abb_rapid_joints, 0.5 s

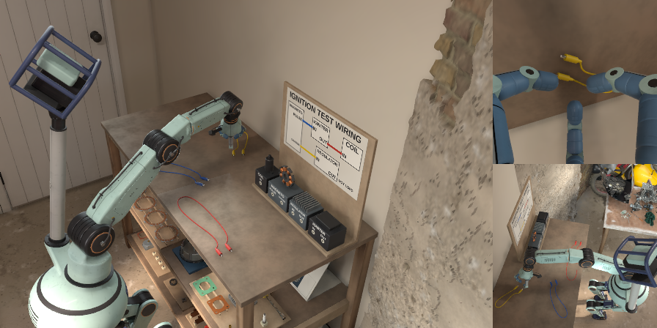R joints -14 39 38 13 74 -45, 667 224 101, 20 32 -93, 51 78 37, 31, tips 0 -28 133, 19 11 132, -19 11 132. Torso joints 100. Base. Camera -271 -1280 1258, 45 67 -59, 83 -55 1
MoveAbsJ [-14.0,39.4,38.3,12.6,74.2,-45.3], vmax, fine, tool0;
g_MoveTo 31.5;
Set_thumb [0.0,-27.6,132.6];
Set_index [19.1,11.1,132.5];
Set_middle [-18.8,10.7,132.4];
Set_torso [100.0];
Set_base [0.0,0.0,0.0];

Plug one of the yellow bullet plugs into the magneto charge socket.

g_MoveTo 19.6;
Set_thumb [0.0,-18.9,130.5];
Set_index [13.0,7.4,129.8];
Set_middle [-13.8,8.2,129.5];
Set_base [-0.1,0.1,0.0];
